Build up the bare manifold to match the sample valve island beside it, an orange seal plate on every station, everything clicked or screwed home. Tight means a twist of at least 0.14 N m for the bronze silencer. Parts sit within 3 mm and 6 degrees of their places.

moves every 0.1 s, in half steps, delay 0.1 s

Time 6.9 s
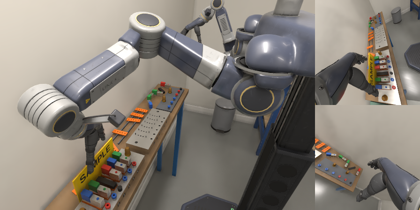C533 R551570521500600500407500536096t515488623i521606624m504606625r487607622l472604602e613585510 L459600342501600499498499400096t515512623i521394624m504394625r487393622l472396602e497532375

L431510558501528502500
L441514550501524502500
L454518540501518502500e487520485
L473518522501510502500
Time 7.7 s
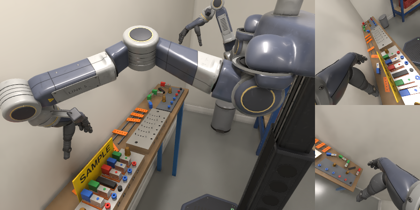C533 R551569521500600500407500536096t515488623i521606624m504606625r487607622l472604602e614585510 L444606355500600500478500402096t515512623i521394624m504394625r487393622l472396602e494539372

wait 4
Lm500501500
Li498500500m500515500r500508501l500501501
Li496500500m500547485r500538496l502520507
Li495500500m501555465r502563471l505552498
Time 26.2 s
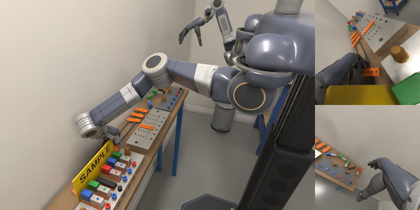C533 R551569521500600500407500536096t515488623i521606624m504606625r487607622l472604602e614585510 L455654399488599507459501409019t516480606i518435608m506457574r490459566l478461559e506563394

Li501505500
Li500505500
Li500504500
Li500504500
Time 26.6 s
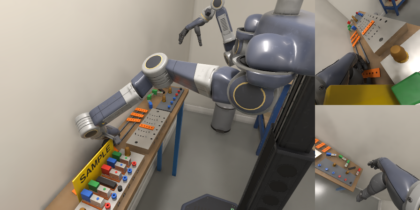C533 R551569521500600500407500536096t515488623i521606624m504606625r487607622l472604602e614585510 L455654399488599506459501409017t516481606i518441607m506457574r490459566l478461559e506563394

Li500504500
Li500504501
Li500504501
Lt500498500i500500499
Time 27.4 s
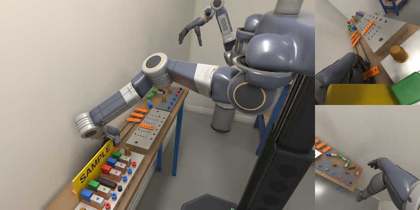C533 R551569521500600500407500536096t515488623i521606624m504606625r487607622l472604602e614585510 L455654399488599506459501409014t516479606i518443608m506457571r490460563l479461557e506563394

L500470500m500500497r500500497l500500498
L505448504m500500497l500500498e508466514
L523432512499500498500i500504498m500500497r499500497l500500498e519448526
L548436523498498497500
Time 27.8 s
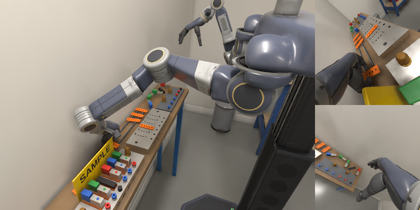C533 R551570521500600500407500536096t515488623i521606624m504606625r487607622l472604602e614585510 L457644400488599506459501409013t517478606i519443608m506457568r490460560l479461555e509556398

L572458537496496493500m500500497r500499498l500499498
L586480545495496491500
L590492548495496491500e563474542
L583498545497496490500m500499499r499499499l500499499
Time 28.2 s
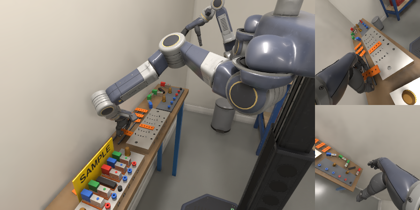C533 R552569521500600500407500536096t515488623i521606624m504606625r487607622l472604602e614585510 L475638410493600503462500407013t517478606i518443608m506457565r490459558l479460553e523548409

L570504538498496492500
L554510529497498495500
L533514518497498495500
L517514506
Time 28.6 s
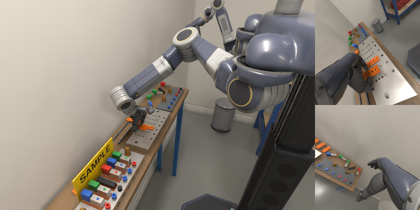C533 R551570521500600500407500536096t515488623i521606624m504606625r487607622l472604602e614585510 L487641417498600500464500407014t517478606i518443608m506456564r490458558l478459552e533547414

hold
hold
hold
hold
L503504498501498506500
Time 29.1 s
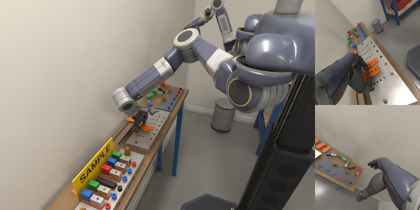C533 R551569521500600500407500536096t515488623i521606624m504606625r487607622l472604602e614585510 L487642418499600500464500407014t517478606i518443608m506456564r490458558l478459552e533547414

L502508496502496512500
L504510495502496515500
L504510495501496513500
hold
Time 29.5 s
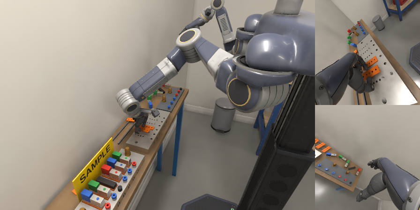C533 R551569521500600500407500536096t515488623i521606624m504606625r487607622l472604602e614585510 L488643417490600501467498406014t517478606i518443608m506456564r490458558l478459552e537548415

hold
L500500496501500502500
hold
L502500496500500500500
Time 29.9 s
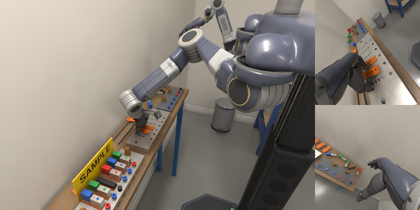C533 R551570521500600500407500536096t515488623i521606624m504606625r487607622l472604602e614585510 L487644417488599501468497405014t517478606i518443608m506456564r490458558l478459552e537548415

L502498499
L502498499
hold
hold
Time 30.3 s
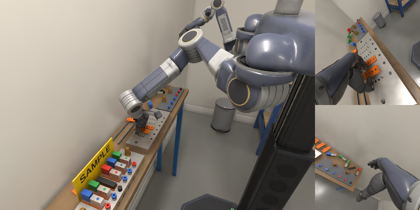C533 R551569521500600500407500536096t515488623i521606624m504606625r487607622l472604602e614585510 L487644417488599501468497405014t517478606i518443608m506456564r490458558l478459552e537548415

L504498500500498500500
L507498505500496500500
L508496507502496499500
L507496505501496497500
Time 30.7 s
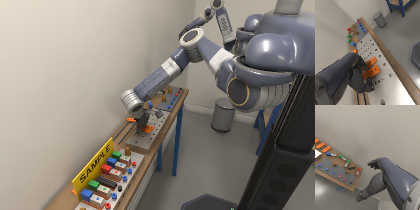C533 R551569521500600500407500536096t515488623i521606624m504606625r487607622l472604602e614585510 L489644419489599501470498405014t517478606i518443608m506456564r490458558l478459552e539547416

hold
L502498499500498500500
hold
hold
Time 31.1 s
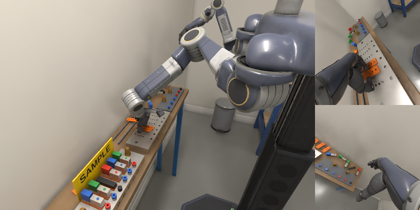C533 R551569521500600500407500536096t515488623i521606624m504606625r487607622l472604602e614585510 L489643419489599501471498404014t517478606i518443608m506456564r490458558l478459552e539547416

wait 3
L500500496
hold
L500506496e504514502
L500510496e504524502
L501508497e506524503
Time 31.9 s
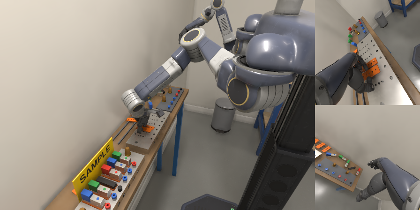C533 R551570521500600500407500536096t515488623i521606624m504606625r487607622l472604602e614585510 L489645419489599501471498404014t517478606i518443608m506456564r490458558l478459552e540549416

L502504499e509518504
L502502499t499500500m500500501l501500501e503512501
Lm500500502r500500501
hold
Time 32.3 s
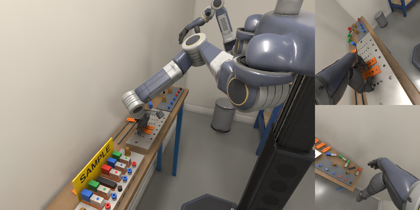C533 R551570521500600500407500536096t515488623i521606624m504606625r487607622l472604602e613585510 L489646419489599501471498404014t516479607i519444607m506456565r490458558l479459553e541552417

Li500502499m500500502r500500501l500501501
Lr500500501l500501501
Lr500500501
L500500496
L500500491i500501500
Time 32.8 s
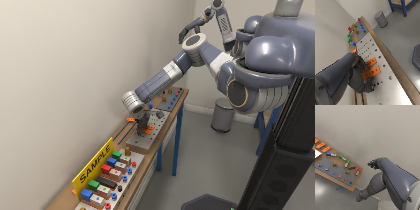C533 R551569521500600500407500536096t515488623i521606624m504606625r487607622l472604602e613585510 L489645419489599501471498404014t516479607i519444607m507456567r490458559l478460554e541552417

L497500486t500501500i500499500r500500499
L497500486t500503500i500498499
L497500486t500505500i500498499
Lt500505501i500498499
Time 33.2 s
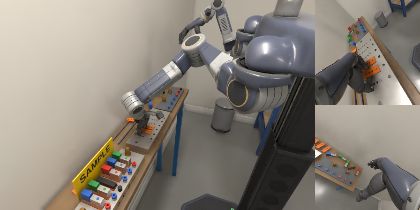C533 R552570521500600500407500536096t515488623i521606624m504606625r487607622l472604602e613585510 L488645418489599501471498404018t516481607i518439608m507456567r490458559l478460554e540552417

Lt499505503i498487499m500501503r500500502l500500502
Lt500501500i498486498m500501505r500500503l501501504
L501500497t500497499i498488499m500500505r500500504
Lt501495498i500498500m500500504
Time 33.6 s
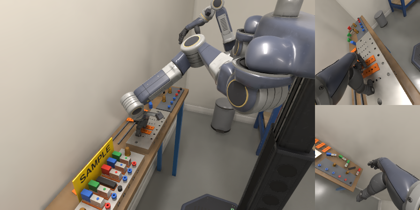C533 R551569521500600500407500536096t515488623i521606624m504606625r487607622l472604602e613585510 L488646417489599501471497404028t516484607i516425607m507457572r490459562l479461557e540552416

Lt501496499r500500502l500500502
Lr500500502
hold
L502486499t499503500i499497500
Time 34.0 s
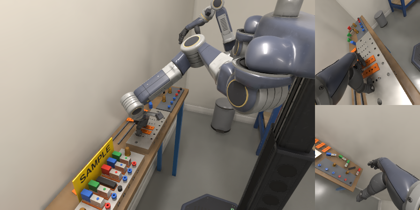C533 R551570521500600500407500536096t515488623i521606624m504606625r487607622l472604602e613585510 L488646417489599501471497404024t517480607i517426607m506457574r490459564l478461559e540552416

L502462499m500500501r500501501
L502436496e514458501
L501412495t500501500r500501501e518444499
L495402487500498500500e513446495
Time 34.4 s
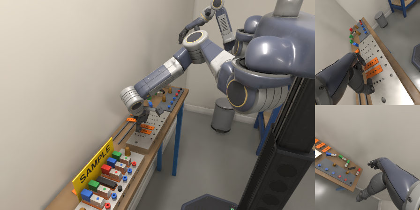C533 R551570521500600500407500536096t515488623i521606624m504606625r487607622l472604602e613585510 L488635417489599501471498404028t516483607i516423607m506457574r490459565l478461559e543544417

L484406472501494497500e505476497
L468424452500490496500e481502495
L450452429499486494500e444502483
L439476417500482491500
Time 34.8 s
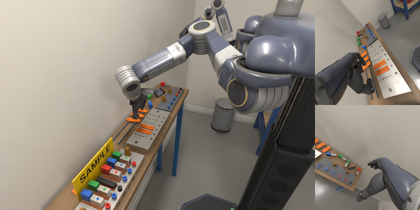C533 R552569521500600500407500536096t515488623i521606624m504606625r487607622l472604602e613585510 L483617409490600500477498403028t516483607i516423607m506457575r490460566l478461559e539541415

L435492415501480490500
L437500414500480491500e414512459
L441502412501480493500e418510453
L442502411501480493500e421510446
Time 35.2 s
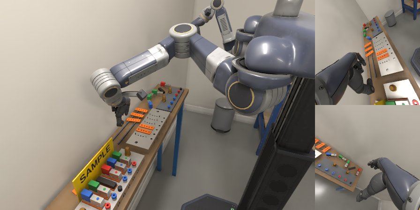C533 R551569521500600500407500536096t515488623i521606624m504606625r487607622l472604602e613585510 L469615391498600499491499400028t516483607i516423607m506457575r490460566l478461559e520543406

L441502409501480493500e424512440
L440500410501480493500e427514433
L438496411502480492500e433510428
L438498411503480494500e436512419
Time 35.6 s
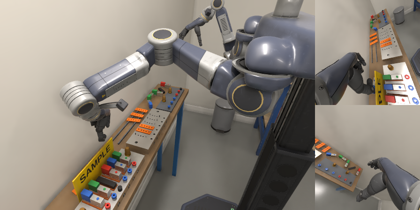C533 R551569521500600500407500536096t515488623i521606624m504606625r487607622l472604602e613585510 L456615372504600500507500400028t516483607i516423607m506457575r490460566l478461559e503545390

L438508411503480494500e442518414
L444530419501482495500e449532414
L457558432501484497500e463540427
L471580454502490499500
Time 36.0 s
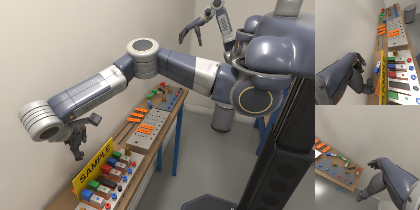C533 R551570521500600500407500536096t515488623i521606624m504606625r487607622l472604602e613585510 L443620353509600503521501402028t516483607i516423607m506457575r490460566l478461559e492551372

L486596480
L497600495500498500500
L502588499
L502566499
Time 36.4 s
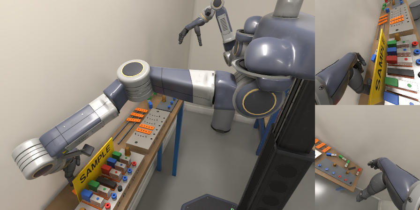C533 R551569521500600500407500536096t515488623i521606624m504606625r487607622l472604602e613585510 L440641349511599504525501403028t516483607i516423607m506457575r490460566l478461559e490565365

L502544499
L503524501
hold
hold
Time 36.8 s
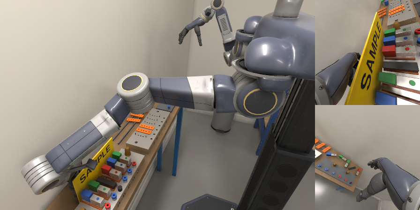C533 R551569521500600500407500536096t515488623i521606624m504606625r487607622l472604602e613585510 L440650349510599504525501403028t516483607i516423607m506457575r490460566l478461559e491569364

hold
hold
L500514500
L501528502
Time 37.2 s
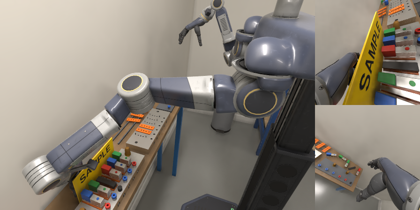C533 R551569521500600500407500536096t515488623i521606624m504606625r487607622l472604602e613585510 L440650350510599504525501403028t516483607i516423607m506457575r490460566l478461559e491569364

L503528501
L502518499
L502508499
hold
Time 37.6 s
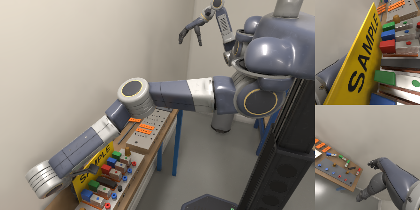C533 R551569521500600500407500536096t515488623i521606624m504606625r487607622l472604602e613585510 L440654350510599504525501403028t516483607i516423607m506457575r490460566l478461559e491572363

hold
L502506499
Lt501496500i501504500
Lt501495500i501505500
hold
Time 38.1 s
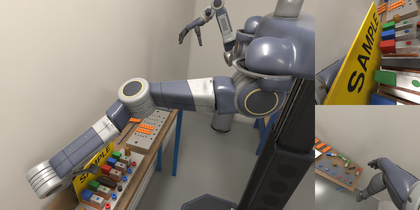C533 R551569521500600500407500536096t515488623i521606624m504606625r487607622l472604602e613585510 L440655350510599503525501403025t517481606i517426607m506457575r490460566l478461559e491572363

Lt500496500i500505500
Li500505500
hold
Li500505500
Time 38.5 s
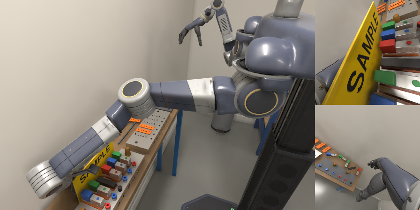C533 R551569521500600500407500536096t515488623i521606624m504606625r487607622l472604602e613585510 L440655350510599503525501403019t517478606i517432607m506457575r490460566l478461559e491572363

Lt500496501i500504501
Li501505500
Lt501495500i501505500
Li501505500
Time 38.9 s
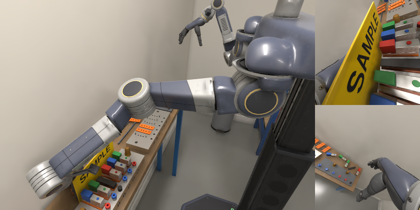C533 R551569521500600500407500536096t515488623i521606624m504606625r487607622l472604602e613585510 L440655350510599504525501403013t517475606i518437608m507457575r490460566l478461559e491572363

Lt501496500i500505500
Lt500499500i500501499m500500499
L503500498t500497499i501503498m500500497r500500497l501500498
L504482500i501503498
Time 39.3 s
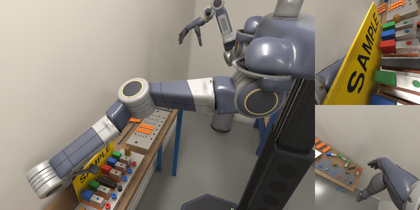C533 R551569521500600500407500536096t515488623i521606624m504606625r487607622l472604602e613585510 L440655350510599504525501403011t517474606i518438608m507457573r490460565l479461559e491572363

L504456500t500496499i500505499m500500497r500500497l501500497e499470514
L506426499i500505498m500500497r500500497e498452520
L505406497m500500497l500500498e498446522
L505398497m500500497r500500497l500500498e500448521
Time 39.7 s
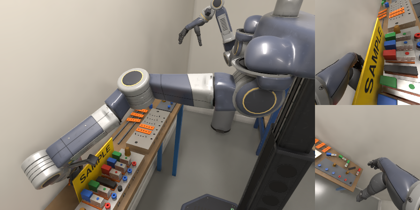C533 R551570521500600500407500536096t515488623i521606624m504606625r487607622l472604602e614585510 L441637350510599504525501403010t517472607i518438608m507457569r490460561l479461555e491563368

L504396500e503444521
L507396505500502500500m500500497r500499498l500499498e507440521
L512400514501504497500
L526416534501510497500
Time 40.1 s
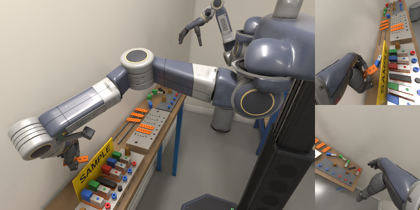C533 R551569521500600500407500536096t515488623i521606624m504606625r487607622l472604602e613585511 L442617352510599504523501403010t517472607i518438608m507457566r490459559l479460553e492550373

L543438551500518496500m500499498r500499499l500499499
L555464568500522496500e535462558
L561484575501524495500e541454555
L563494579501524493500e542456550
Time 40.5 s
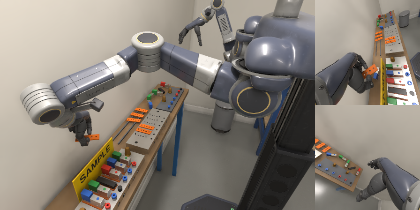C533 R551569521500600500407500536096t515488623i521606624m504606625r487607622l472604602e613585510 L453608366513599502508501400010t517472607i518438608m507456564r490458558l478459552e500541385

L565498578499524494500e549468553
L566498580499526494500e552482555
L566498580499526494500e554492554
L565498578500524496500e557494551
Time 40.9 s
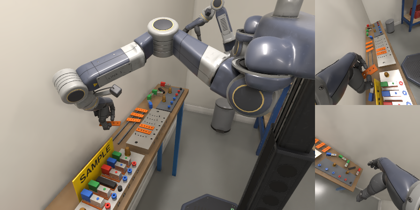C533 R551569521500600500407500536096t515488623i521606624m504606625r487607622l472604602e613585510 L468608384517599498489500401010t517472607i518438608m507456564r490458558l478459552e512536398

L565500578500524496500e559494547
L564506581499524494500e556500542
L561518578499522494500e553506536
L551546565500518496500e536520528
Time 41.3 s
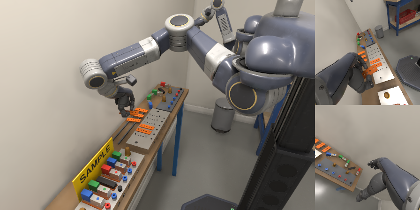C533 R551570521500600500407500536096t515488623i521606624m504606625r487607622l472604602e613585510 L482610402520598493471499404010t517472607i518438608m507456564r490458558l478459552e525536407

L540570546501514497500
L522588522501508497500
L506596506500504500500
L501588497e483554498
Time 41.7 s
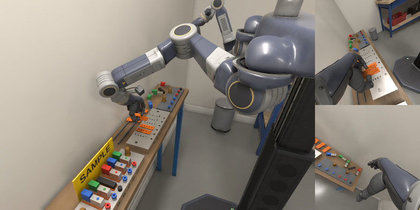C533 R551570521500600500407500536096t515488623i521606624m504606625r487607622l472604602e613585510 L487628409521597491464499407010t517472607i518438608m507456564r490458558l478459552e527547411

L501574497t499498497r500499499e484550496
L501552497e492542498
L502534496
L503516498
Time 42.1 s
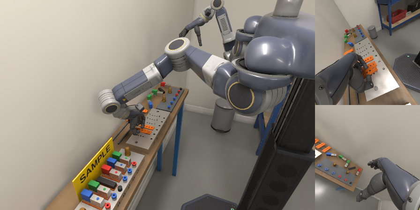C533 R551569521500600500407500536096t515488623i521606624m504606625r487607622l472604602e613585510 L487641409521597491464499407011t517472606i518437608m507456564r490458557l478459552e525555410

L501504497
hold
hold
L502502496505504501500
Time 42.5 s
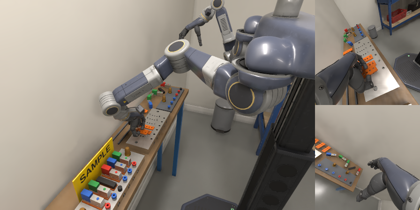C533 R551569521500600500407500536096t515488623i521606624m504606625r487607622l472604602e613585510 L487642409521597491464499407011t517472606i518437608m507456564r490458557l478459552e525556410

L506504494510510501500
L506506494513512502500
L504506495513510502500
L501504495507506501500
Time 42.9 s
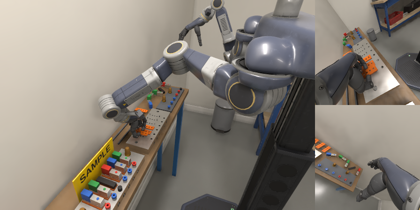C533 R551569521500600500407500536096t515488623i521606624m504606625r487607622l472604602e613585510 L487643409519598498457507410011t517472606i518437608m507456564r490458557l478459552e523557409

hold
hold
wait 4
L503500498
hold
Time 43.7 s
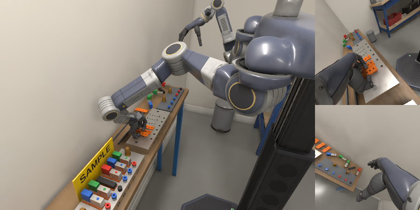C533 R551569521500600500407500536096t515488623i521606624m504606625r487607622l472604602e613585510 L487643409519598499456507410011t517472606i518437608m507456564r490458557l478459552e523557409

L503504498500502500500
L503508498
L502508496
L501506497
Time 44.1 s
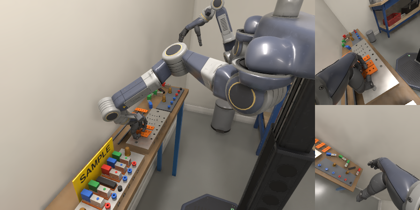C533 R551569521500600500407500536096t515488623i521606624m504606625r487607622l472604602e613585510 L488645409519598498455507411011t517472606i518437608m507456564r490458557l478459552e523558409

hold
hold
L502500496
hold
hold
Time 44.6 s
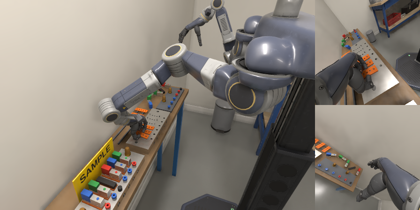C533 R551570521500600500407500536096t515488623i521606624m504606625r487607622l472604602e613585510 L488645409519598498455507411011t517472606i518437608m507456564r490458557l478459552e523559409

L502494499
L502490499499500498500
L501490497496498493500
L498494497492498486500t498498499i501506497
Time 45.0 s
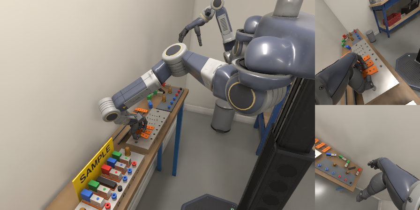C533 R551569521500600500407500536096t515488623i521606624m504606625r487607622l472604602e613585510 L488644409520598498456507411011t517472606i518437608m507456564r490458557l478459552e523558409

L497496499492498482500
L497496499492498482500
hold
hold
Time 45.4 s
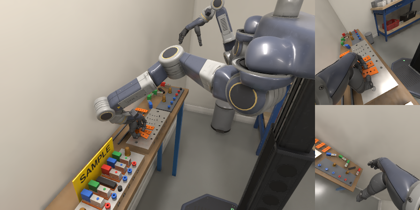C533 R551569521500600500407500536096t515488623i521606624m504606625r487607622l472604602e613585510 L488644409533594492458507410011t516472607i518437608m507456564r490458557l478459552e519561406

L501498497500500500500
hold
L501498497
hold
